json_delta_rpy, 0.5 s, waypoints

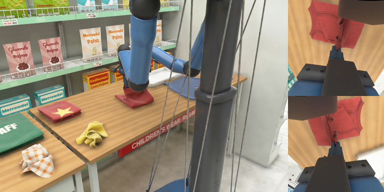R 502 -60 928, 9 8 -99, 100 -1 9, 4. L 503 59 927, 8 -9 -99, -100 -1 -8, 4. Base. Camera -702 770 1454, 75 -52 -40, -58 -82 -1

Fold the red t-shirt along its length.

{"right": {"position": {"x": 46.1, "y": -1.4, "z": -36.1}, "rotation": {"roll": 0.2, "pitch": 5.3, "yaw": 0.4}, "grip": 0.06}, "left": {"position": {"x": 46.2, "y": 0.3, "z": -35.9}, "rotation": {"roll": 0.2, "pitch": 5.3, "yaw": -0.5}, "grip": 0.06}, "base": {"forward": -0.1, "left": 0.1, "turn_left": 0.0}}
